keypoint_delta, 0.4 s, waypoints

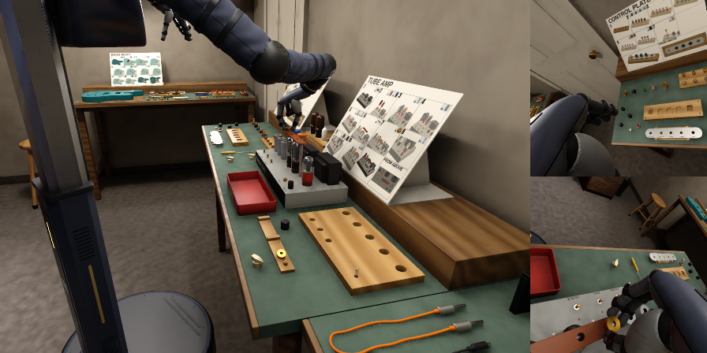R 79 270 1086, 0 100 0, -85 0 53, 12, tips 15 32 124, 24 60 125, 6 57 125, -10 43 56, -22 42 51. L -354 -4 1446, 0 100 0, -72 0 -69, 96, tips 15 12 123, 21 -106 124, 4 -106 125, -13 -107 122, -28 -104 102. Base. Camera 450, 0 38 92, 100 0 0

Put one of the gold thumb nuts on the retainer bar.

R500501499479500497522500501t500509497i499496499m500496499r500499500l500500500 L500500499 B500500500
